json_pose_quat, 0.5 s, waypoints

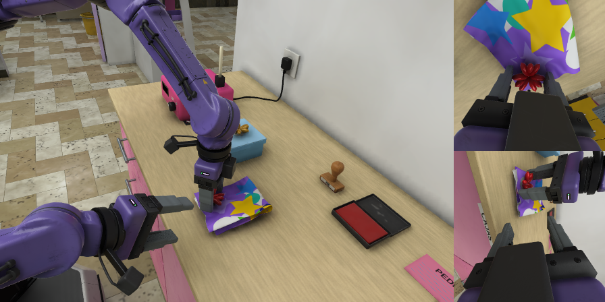R 592 61 87, 47 74 -47, 25 40 88, 65. L 615 196 30, 1 0 -100, 0 -100 0, 59. Camera 759 -252 517, -20 77 -60, 95 30 7
{"right": {"position": [0.592, 0.061, 0.087], "rotation": [0.144, 0.241, 0.824, 0.492], "gripper": 0.065}, "left": {"position": [0.615, 0.196, 0.030], "rotation": [0.001, -1.000, -0.001, -0.003], "gripper": 0.059}}

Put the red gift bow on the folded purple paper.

{"left": {"position": [0.614, 0.196, 0.057], "rotation": [0.001, -1.000, -0.001, -0.002], "gripper": 0.055}}
